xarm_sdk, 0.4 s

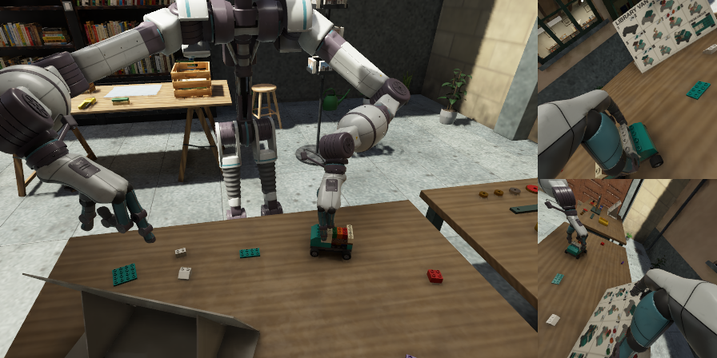R 766 -428 318, 0 0 -100, 52 86 0, 85, tips 22 -14 152, 22 130 153, 9 54 92. L 620 101 88, 0 0 -100, -91 40 0, 40, tips 21 -17 153, 21 -99 155, 9 -56 79. Base. Camera 1313 -267 723, -83 23 -52, 27 96 -1
right.set_servo_cartesian([766.3, -427.7, 318.4, -179.8, 0.1, 149.0])
right.set_gripper_position(609)
right.move_thumb(21.7, -13.6, 151.9)
right.move_index(21.9, 129.8, 152.7)
right.move_middle(8.9, 54.3, 92.4)
left.set_servo_cartesian([620.5, 100.6, 88.0, -179.9, 0.1, -113.9])
left.set_gripper_position(284)
left.move_thumb(21.0, -17.3, 153.1)
left.move_index(20.9, -98.9, 154.8)
left.move_middle(8.9, -56.0, 78.6)
base.move(0.0, 0.0, 0.0)

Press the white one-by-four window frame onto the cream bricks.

right.set_servo_cartesian([746.4, -435.8, 295.4, -179.8, 0.2, 144.3])
right.set_gripper_position(588)
right.move_thumb(21.6, -10.6, 152.4)
right.move_index(21.9, 126.3, 153.2)
right.move_middle(8.9, 53.9, 91.8)
left.set_servo_cartesian([607.3, 102.1, 115.6, -179.9, 0.1, -116.1])
left.set_gripper_position(345)
left.move_thumb(21.3, -10.0, 153.1)
left.move_index(21.3, -106.2, 154.3)
left.move_middle(8.9, -54.5, 84.1)
base.move(-0.1, 0.0, 0.0)
